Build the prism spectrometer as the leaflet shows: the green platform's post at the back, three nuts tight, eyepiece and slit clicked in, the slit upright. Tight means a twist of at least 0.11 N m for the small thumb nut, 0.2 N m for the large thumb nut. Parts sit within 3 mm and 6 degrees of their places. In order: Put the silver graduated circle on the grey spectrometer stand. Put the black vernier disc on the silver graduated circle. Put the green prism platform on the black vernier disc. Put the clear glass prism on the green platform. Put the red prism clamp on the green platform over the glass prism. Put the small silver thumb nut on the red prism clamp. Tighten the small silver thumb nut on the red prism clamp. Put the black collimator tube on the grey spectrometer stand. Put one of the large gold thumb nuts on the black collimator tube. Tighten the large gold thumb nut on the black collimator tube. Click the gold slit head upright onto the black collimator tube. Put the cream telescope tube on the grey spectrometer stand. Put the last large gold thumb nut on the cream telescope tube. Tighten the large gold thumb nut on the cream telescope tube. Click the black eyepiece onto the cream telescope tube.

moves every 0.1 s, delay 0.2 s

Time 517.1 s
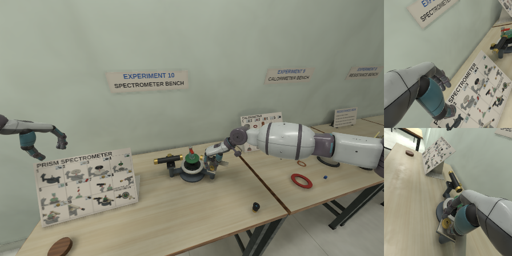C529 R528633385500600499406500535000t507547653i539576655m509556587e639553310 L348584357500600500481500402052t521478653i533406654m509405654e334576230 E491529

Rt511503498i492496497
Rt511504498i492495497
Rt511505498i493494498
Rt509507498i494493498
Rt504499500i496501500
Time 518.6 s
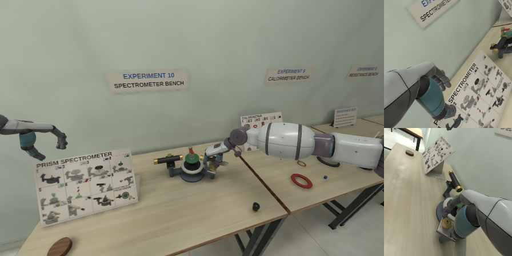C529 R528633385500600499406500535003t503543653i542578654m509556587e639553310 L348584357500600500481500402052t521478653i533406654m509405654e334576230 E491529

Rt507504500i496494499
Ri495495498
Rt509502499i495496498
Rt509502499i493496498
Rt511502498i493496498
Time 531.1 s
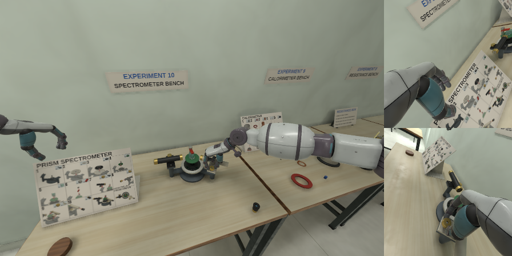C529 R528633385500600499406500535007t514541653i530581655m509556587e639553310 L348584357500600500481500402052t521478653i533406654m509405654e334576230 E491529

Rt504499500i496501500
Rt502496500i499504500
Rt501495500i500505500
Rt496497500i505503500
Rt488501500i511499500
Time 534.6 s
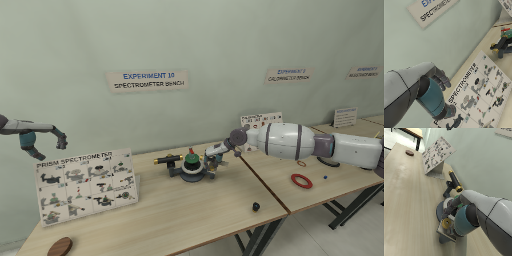C529 R528633385500600499406500535000t507547653i538577655m509556587e639553310 L348584357500600500481500402052t521478653i533406654m509405654e334576230 E491529

Rt511503499i492495498
Rt511505498i492494498
Rt511506498i494493498
Ri496493498
Rt504498500i498502500
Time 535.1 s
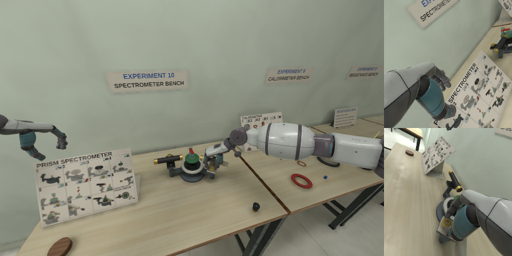C529 R528633385500600499406500535008t517540653i527581655m509556587e639553310 L348584357500600500481500402052t521478653i533406654m509405654e334576230 E491529

Rt502496500i499505500
Rt500496499i501505500
Rt494498500i505502500
Rt487502500i512498500
Rt483507500i516493500
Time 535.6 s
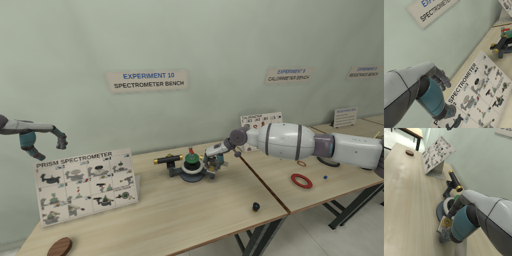C529 R528634385500600499406500535015t522536653i524586655m509556587e639553310 L348584357500600500481500402052t521478653i533406654m509405654e334576230 E491529

Rt486509500i514492500
Rt494509499i506492499
Rt502509499i498491499
Rt507510499i494490498
Rt508506500i495493499
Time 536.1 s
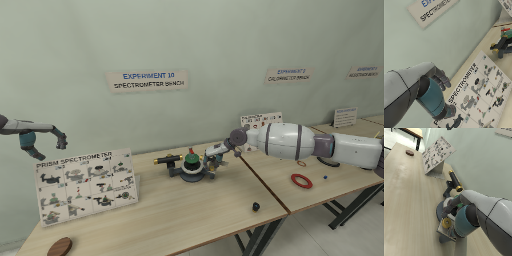C529 R528633385500600499406500535002t503545653i542577654m509556587e639553310 L348584357500600500481500402052t521478653i533406654m509405654e334576230 E491529

Rt507503500
Rt508503499i496495498
Rt509502499i494496498
Rt510502499i493496498
Rt511503499i492496498
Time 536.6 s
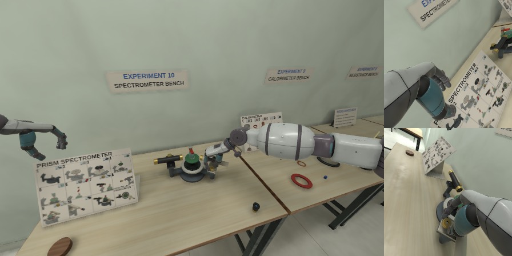C529 R528633385500600499406500535000t508546653i538577655m509556587e639553310 L348584357500600500481500402052t521478653i533406654m509405654e334576230 E491529

Rt511504498i492495498
Rt511506498i493494498
Rt509507498i494493498
Rt505499500i496501500
Rt502497500i498504500
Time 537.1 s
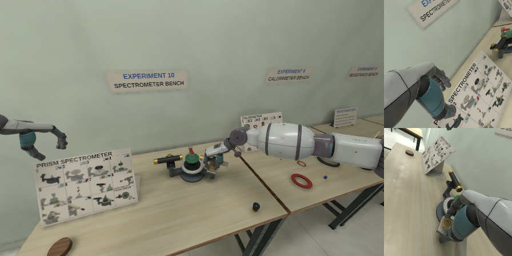C529 R528633385500600499406500535009t519540653i526582655m509556587e639553310 L348584357500600500481500402052t521478653i533406654m509405654e334576230 E491529

Rt501495499i500505499
Rt498497499i504503499
Rt490500500i510500500
Rt484505500i515495500
Rt483509500i515492500
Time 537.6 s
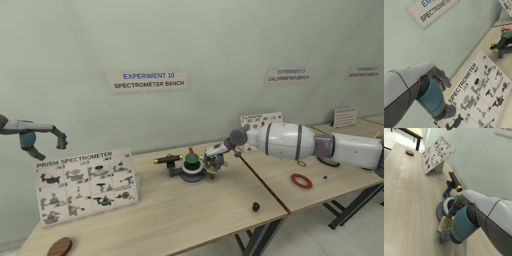C529 R528633385500600499406500535016t520535652i525586654m509556587e639553310 L348584357500600500481500402052t521478653i533406654m509405654e334576230 E491529

Rt491509500i509491500
Rt499509500i501492500
Rt506510499i496491498
Rt508509499i495491498
Rt507504500i496494499
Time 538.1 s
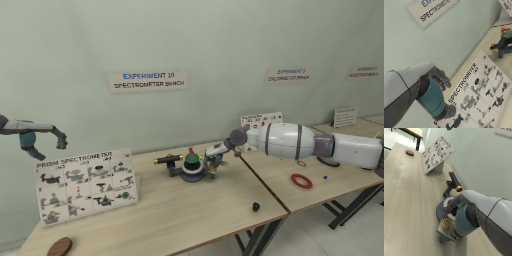C529 R528633385500600499406500535000t504546653i541576655m509556587e639553310 L348584357500600500481500402052t521478653i533406654m509405654e334576230 E491529

Rt507502500i495495499
Rt508502499i494496498
Rt509502499i493496498
Rt511503498i493496497
Rt511504498i492495498
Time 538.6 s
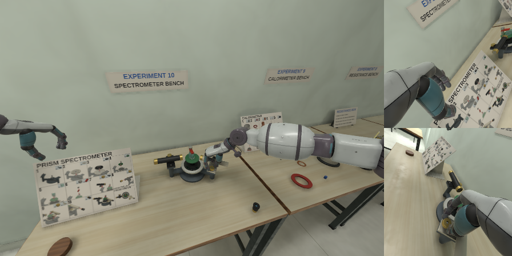C529 R528633385500600499406500535001t509545653i536578655m509556587e639553310 L348584357500600500481500402052t521478653i533406654m509405654e334576230 E491529

Rt512505498i493494498
Rt511506498i494493498
Ri496493498
Rt503498500i497502500
Rt502495500i499505500
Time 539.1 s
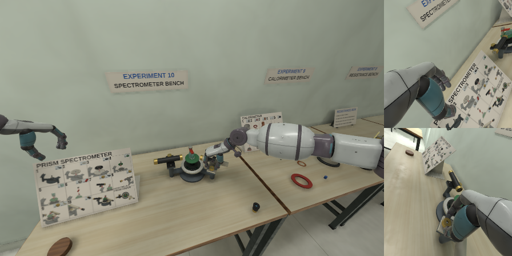C529 R528634385500600499406500535009t520539653i525581655m509556587e639553310 L348584357500600500481500402052t521478653i533406654m509405654e334576230 E491529

Rt500496500i501505500
Rt493498500i507502500
Rt486503500i514497500
Rt483508500i516493500
Rt488510500i512491500
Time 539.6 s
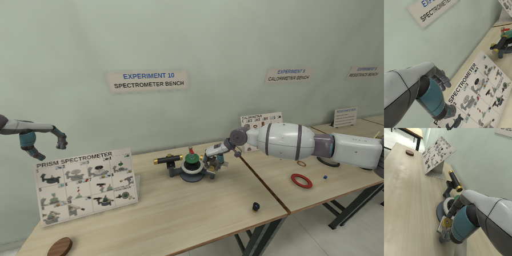C529 R528633385500600499406500535016t517535653i527586655m509556587e639553310 L348584357500600500481500402052t521478653i533406654m509405654e334576230 E491529

Rt496509499i504492499
Rt504510499i498491499
Rt507509499i494491498
Rt507505500i495494499
Rt507503500
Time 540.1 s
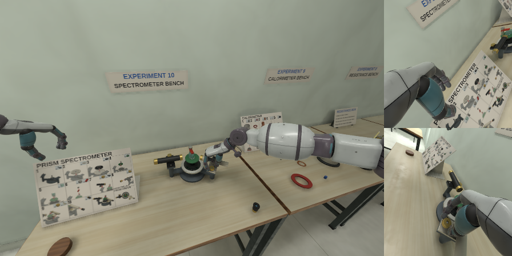C529 R528633385500600499406500535000t506548653i540575654m509556587e639553310 L348584357500600500481500402052t521478653i533406654m509405654e334576230 E491529

Rt508502499i496496498
Rt509502499i494496498
Rt510502499i492496498
Rt512503499i492496498
Rt512504498i493495498
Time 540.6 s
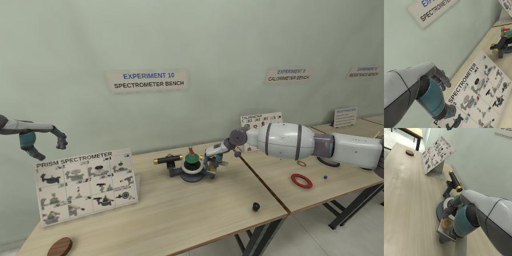C529 R528633385500600499406500535002t509544653i535578655m509556587e639553310 L348584357500600500481500402052t521478653i533406654m509405654e334576230 E491529

Rt512506498i494494498
Ri495493498
Rt506498500i496501500
Rt503496500i498504500
Rt502495500i499505500
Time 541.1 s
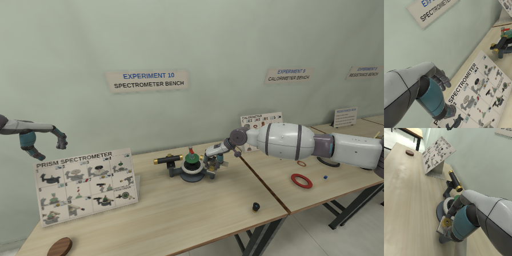C529 R528633385500600499406500535009t519540653i524582655m509556587e639553310 L348584357500600500481500402052t521478653i533406654m509405654e334576230 E491529

Rt496497499i504503499
Rt489501500i511499500
Rt483506500i516494500
Rt485509500i515491500
Rt492510499i507491499
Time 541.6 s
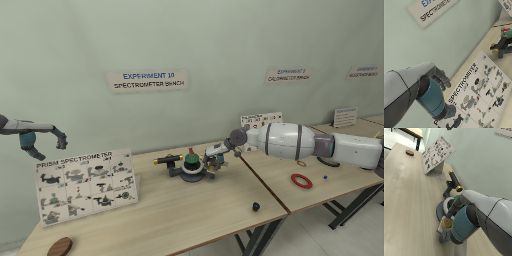C529 R528633385500600499406500535015t514536653i531586655m509556587e639553310 L348584357500600500481500402052t521478653i533406654m509405654e334576230 E491529

Rt501510499i500491499
Rt506510499i495491498
Rt508506500i495493499
Rt507504500i495495499
Rt508503500
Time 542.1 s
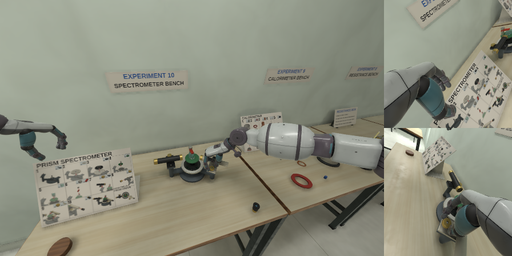C529 R528633385500600499406500535000t505548652i540575654m509556587e639553310 L348584357500600500481500402052t521478653i533406654m509405654e334576230 E491529

Rt509502499i495496498
Rt510502499i493496498
Rt512502499i492496498
Rt513503499i492496498
R501500501500500500500t513504499i492494498
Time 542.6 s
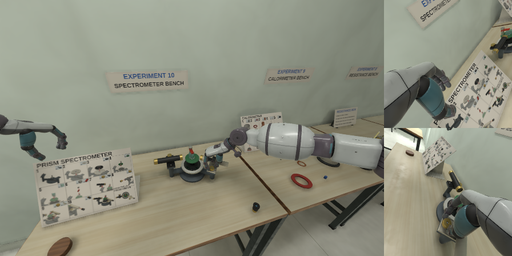C529 R528633385500600499406500535003t509544652i534579655m509556587e639553310 L348584357500600500481500402052t521478653i533406654m509405654e334576230 E491529

Rt512506498i494493498
Rt508506498
Rt506502499i499496499
Rt505496500i499502499
Rt505493501i500505500
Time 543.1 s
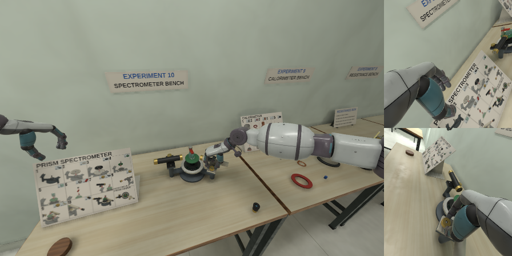C529 R528633385500600499406500535007t517541652i524582655m509556587e639553310 L348584357500600500481500402052t521478653i533406654m509405654e334576230 E491529

Rt504495500i500505500
hold
hold
hold
hold
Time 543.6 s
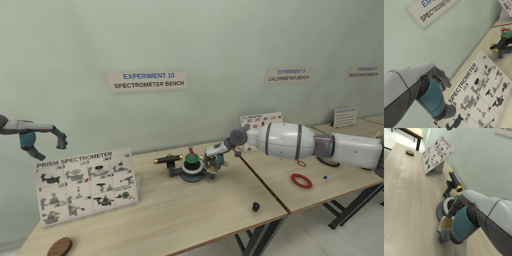C529 R528633385500600499406500535017t522535652i523587655m509556587e639553310 L348584357500600500481500402052t521478653i533406654m509405654e334576230 E491529

Rt499498501i499498500m500499504
Rt499497501i499497500m499499505
hold
R500501500t499497501i500502501m500500503
Rt499487502i501510502m500498513
Rt500477502i504527502m498515541
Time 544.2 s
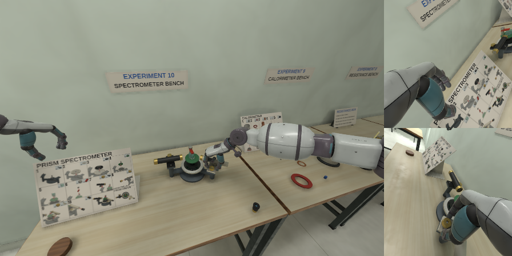C529 R528634385500600499406500535018t522531653i523586655m508555592e639554310 L348584357500600500481500402052t521478653i533406654m509405654e334576230 E491529

Rt500464499i508535499m497550557
Rt501466497i509530498m501567545
Ri507518497m503554520
Rm503527503
Rt500497499i502503499m501514500
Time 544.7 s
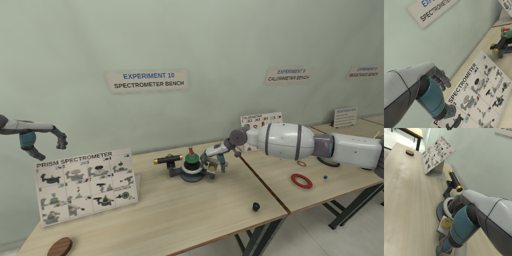C529 R528634385500600499406500535112t522489653i532626655m508615654e639554310 L348584357500600500481500402052t521478653i533406654m509405654e334576230 E491529

Rm500509500
hold
Rt500507502i500496501m500496500
Rt500511501i500492501m500490500
Rt500513501i500489501m500488500
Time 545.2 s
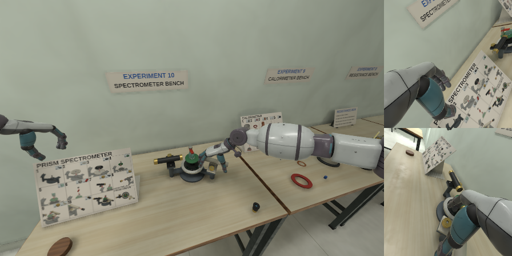C529 R528634385500600499406500535119t522487652i534628654m509629654e639554310 L348584357500600500481500402052t521478653i533406654m509405654e334576230 E491529

Rt500512500i500490500m500489500
Rt499510500i500490500m500489500
Rt499511500i500490500m500489500
Rt500511500i500489500m500489500
Rt500511500i500490500m500489500
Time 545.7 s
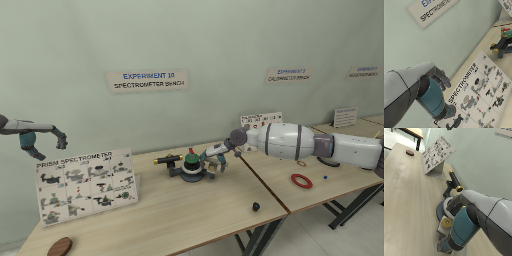C529 R528634385500600499406500535084t521506653i534611655m509610654e639554310 L348584357500600500481500402052t521478653i533406654m509405654e334576230 E491529

Rt500510500i500490500m500489500
Rt500509500i500490500m500489500
Rt500509500i500489500m500489500
Rt500509500i500489500m500489500
Rt500509500i500494500m500495500
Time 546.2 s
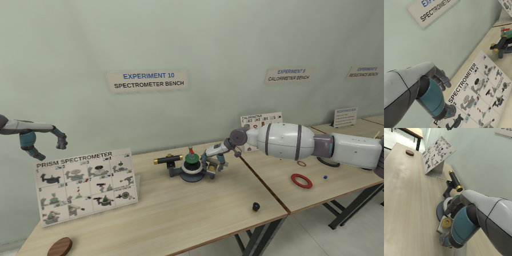C529 R528634385500600499406500535052t521522653i534595655m509593654e639554310 L348584357500600500481500402052t521478653i533406654m509405654e334576230 E491529

Rt500502500i500494500m500496500
Rt500503500
Rt500503499i500496499m500497499
Rt501511498i499494499m500494499
Rt500501500i500499500m501500500
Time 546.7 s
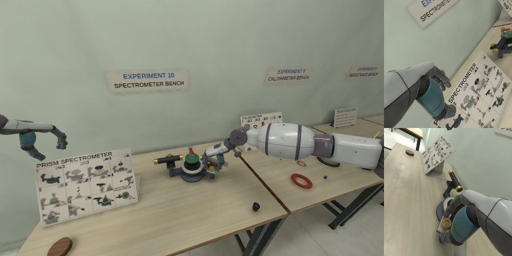C529 R528634385500600499406500535036t521529653i534585655m509585654e639554310 L348584357500600500481500402052t521478653i533406654m509405654e334576230 E491529

R500500500500498500500m500502501
R500500499500493500500i500503500
R500500499500488500500
R499499500500485500500i500501500
R499499500500483500500
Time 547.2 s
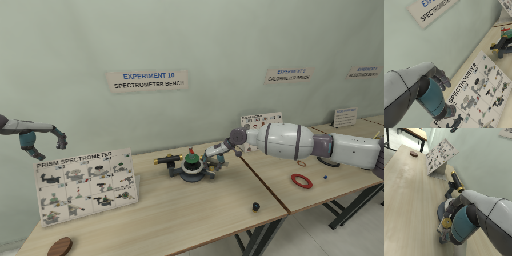C529 R528634385500600500403500525034t521531653i533585654m509585655e638555311 L348584357500600500481500402052t521478653i533406654m509405654e334576230 E491529

R499500500500483500500
R500500500499483500500e490503509
R500499500499483500500
R499499500500483500500
R499501499500485500500
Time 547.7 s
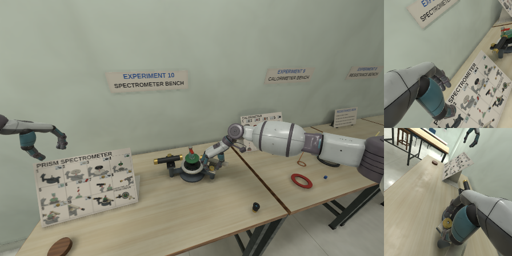C529 R528633385500600500400500494035t521530653i534585655m509585655e633558315 L348584357499600500481500402052t521478653i533406654m509405654e334576230 E491529

R500501500500488500500
R500500500500493500500
hold
hold
Rt500503500i500497500m500497500
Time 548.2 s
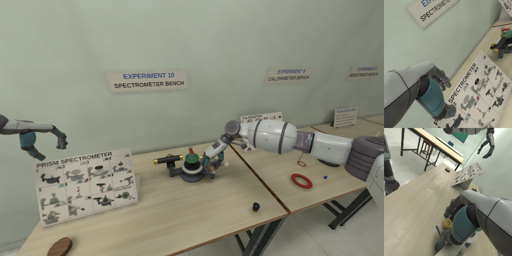C529 R527633384500600500403500476035t521530653i534585655m509585655e630560317 L348584357500600500481500402052t521478653i533406654m509405654e334576230 E491529

Rt500505500i500495500m500495500
Rt500505500i500495500m500494500
Rt500505500i500495500m500494500
Rt500504500i500495500m500494500
Rt500504500i500494500m500499500
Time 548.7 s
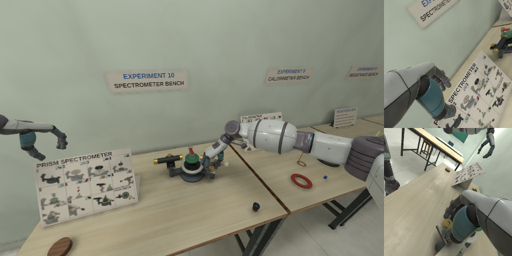C529 R527633384500600500403500476024t521536653i534580655m509580655e630559317 L348584357500600500481500402052t521478653i533406654m509405654e334576230 E491529

Rt500501500i500498500m500498499
Rt501515495i499493497m500492496
Rt503526491i498488495m499486494
hold
Ri498487496
Rt502523492
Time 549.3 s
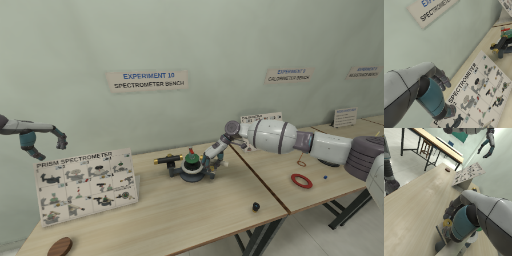C529 R527634384500600500403500476017t522540653i534577654m508578654e630559317 L348584357500600500481500402052t521478653i533406654m509405654e334576230 E491529

Rm500487495
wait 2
R500499500500508500500
R500499500500516500500e510493492
R501499500500518500500
R501500500500518500500t505527491i497487496m499485494
R501500500500518500500t506530489i497485495m499483492
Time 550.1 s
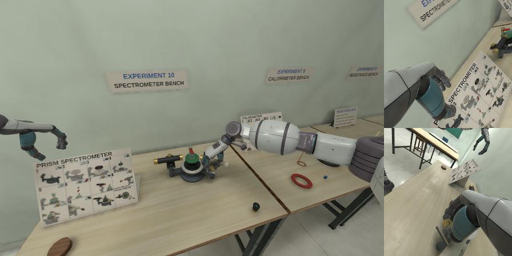C529 R527634384500600500400500490017t520540653i534576654m509578655e633558315 L348584357500600500481500402052t521478653i533406654m509405654e334576230 E491529

R500500500500518500500t507533487i497484494m498480491
R500500500500517500500t508533487
R501499500501516500500e507491494
R500499500501510500500t510533487
hold
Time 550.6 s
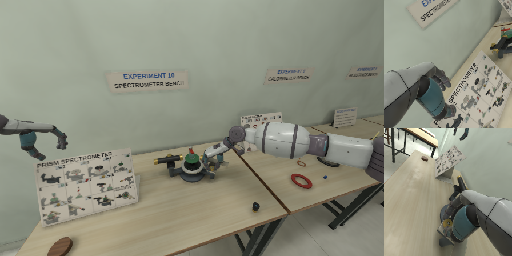C529 R527634384500600499402500522015t517540652i535575654m508577654e638555311 L348584357500600500481500402052t521478653i533406654m509405654e334576230 E491529

hold
hold
Rt512533487i496484494m500483492
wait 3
Rt513533487i495484494
hold
R500498500
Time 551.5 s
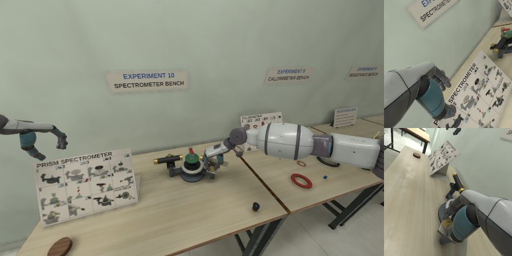C529 R527634384500600500404500527015t517541652i535575654m507577654e638554310 L348584357500600500481500402052t521478653i533406654m509405654e334576230 E491529

hold
hold
R501499500500505499500t513533486i496482493
R500499500500509499500
R500499500500510500500
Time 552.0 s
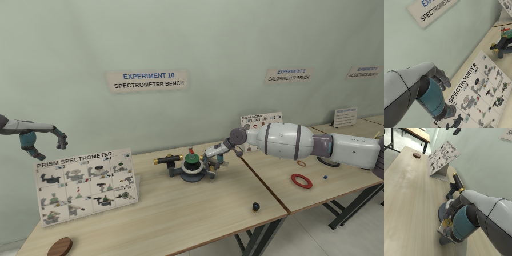C529 R527634384500600500404500528015t518540652i534576654m507576654e638554310 L348584357500600500481500402052t521478653i533406654m509405654e334576230 E491529

R500499500500509500500
R500499500500506500500
Rt514533486
hold
hold
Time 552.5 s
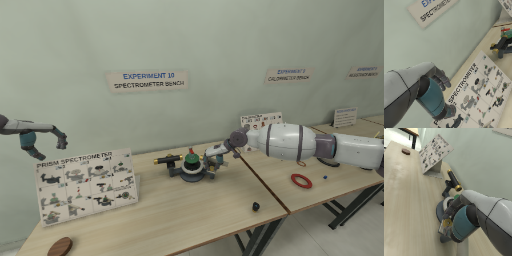C529 R527634384500600499408500540015t518541652i535576654m507576654e639553309 L348584357500600500481500402052t521478653i533406654m509405654e334576230 E491529

hold
Rt507517495i498490497m500491497
Rt499500500i500499500m500499500
Rt500499500i500501500m500501500
hold
Rt501500499i499501499m500501499
Rt501500500i499501500
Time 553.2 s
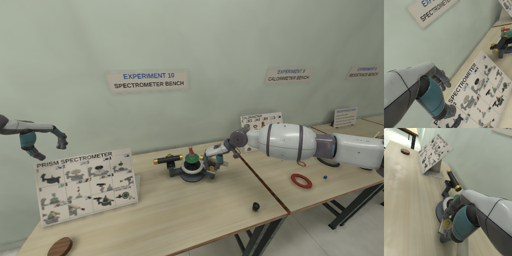C529 R527633384500600500408500540019t517538653i535577655m507578655e639553309 L348584357500600500481500402052t521478653i533406654m509405654e334576230 E491529

Rt501496500i499505500m500505500
Rt503491501i499509500m501509500
Rt503488501i499513500m501512500
Rt502492501i500507500m501507500
Rm501502500
Ri500499500
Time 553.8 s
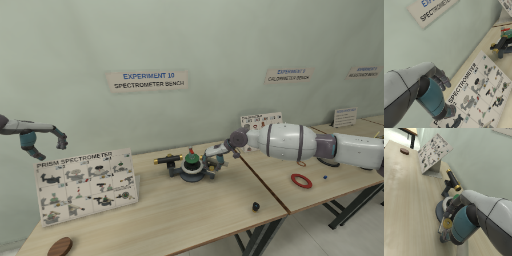C529 R527633384500600500409500541041t521528653i534590655m508589654e639553309 L348584357500600500481500402052t521478653i533406654m509405654e334576230 E491529

Ri500499500
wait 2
R500495500
R501490499500501500500
R506483496500502500500
R512480491500503500500t501499500i500501500m500501500e513489487
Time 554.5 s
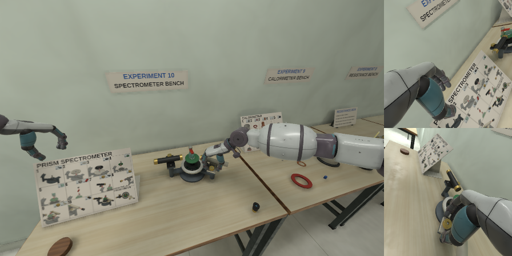C529 R528631384500600500409500541043t521526654i534589655m509589654e640552308 L348584357500600500481500402052t521478653i533406654m509405654e334576230 E491529

R523483482500506500500t501497500i500504500m500504500e522489475
R533491474500509500500e529493464
R541498469500510500500
R543506467499510500500
R542509467499510500500
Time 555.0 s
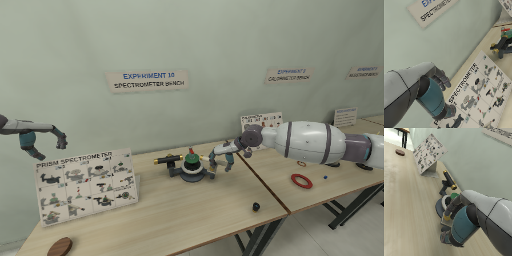C529 R542625373500600500415500552049t521524654i534593655m509593654e653548293 L348584357500600500481500402052t521478653i533406654m509405654e334576230 E491529

R542511468500510500500
R541513468500511500500
R541514468500511499500
R540516469499510499500
R539520471499510500500
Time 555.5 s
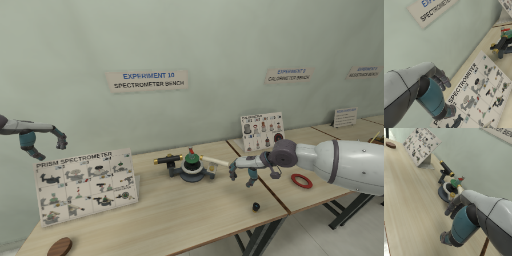C529 R564631356500600501427499568050t522523654i534593655m509593654e666549265 L348584357500600500481500402052t521478653i533406654m509405654e334576230 E491529

R532525476500509500500
R523527482500507500500
R513522490
R505516496
R502508499500501499500
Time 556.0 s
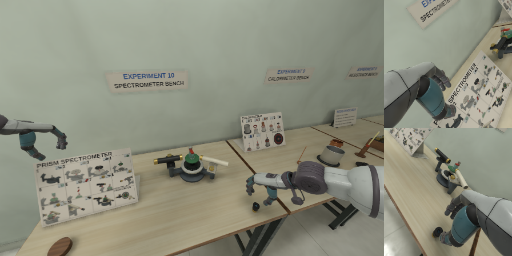C528 R579643345499600500437499578050t522523654i534593655m509593654e671548248 L348584357500600500481500402052t521478653i533406654m509405654e334576230 E491529

hold
hold
hold
R499505499
R499511499
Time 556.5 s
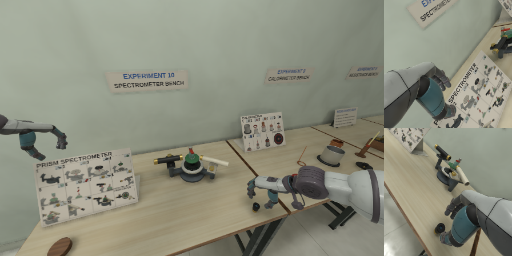C529 R580645344500600500438500578050t522523654i534593655m509593654e671548248 L348584357500600500481500402052t521478653i533406654m509405654e334576230 E491529

R500518499499499500500
R500522499
R500523498
R500521499
R500514500
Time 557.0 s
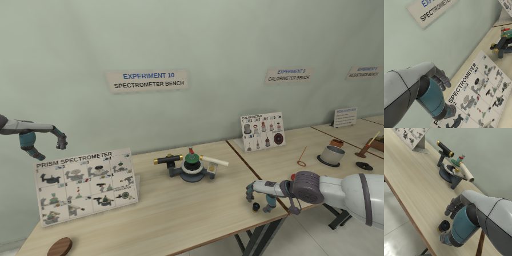C529 R580655343500600499437501578050t522523654i534593655m509593654e670550252 L348584357500600500481500402052t521478653i533406654m509405654e334576230 E491529

R500508499
R500503500
R500501500
hold
Rt500504500i500498500m500498500
